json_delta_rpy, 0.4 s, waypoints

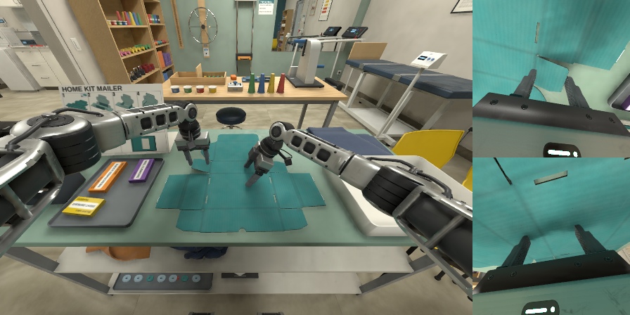R 548 -45 18, -1 46 -89, -100 -1 0, 88. L 592 148 43, 0 -6 -100, -2 100 -6, 57. Base. Head 0 40. Camera 123 0 455, 77 0 -64, 0 -100 0

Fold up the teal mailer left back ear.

{"right": {"position": {"x": -0.1, "y": -0.5, "z": -12.8}, "rotation": {"roll": -0.6, "pitch": -0.2, "yaw": 0.0}}, "left": {"position": {"x": 1.7, "y": -50.3, "z": 33.4}, "rotation": {"roll": -0.5, "pitch": 0.1, "yaw": -0.3}, "grip": 0.51}, "base": {"forward": -0.1, "left": -0.1, "turn_left": 0.0}, "head": {"pan": -0.1, "tilt": 0.0}}
